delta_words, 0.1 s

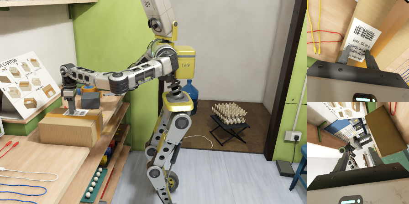R -272 491 1381, -74 -7 -67, 11 97 -22, 60. L -409 542 1200, 0 100 -1, 12 -1 -99, 44. Base. Camera 675, 1 38 92, 100 -1 0

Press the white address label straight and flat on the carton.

R left 1 up 9 away 18 tipaway 0 L right 14 down 4 near 1 B500500500
